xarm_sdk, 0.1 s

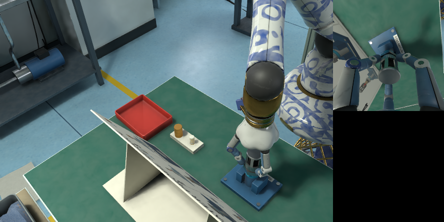R 472 177 950, 0 0 -100, -75 66 0, 39, tips 0 -27 146, 25 13 147, -23 14 146. Camera 823 553 1616, -26 -67 -69, -89 44 -10
arm.set_servo_cartesian([472.2, 176.8, 950.2, 179.8, -0.1, -131.1])
arm.set_gripper_position(234)
arm.move_thumb(0.0, -27.4, 146.2)
arm.move_index(24.9, 13.4, 146.6)
arm.move_middle(-23.0, 14.1, 146.1)

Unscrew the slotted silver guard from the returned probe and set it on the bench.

arm.set_servo_cartesian([472.3, 176.9, 951.0, 179.8, -0.1, -160.6])
arm.set_gripper_position(269)
arm.move_thumb(0.0, -30.8, 146.2)
arm.move_index(27.7, 14.7, 146.6)
arm.move_middle(-25.0, 15.1, 146.1)
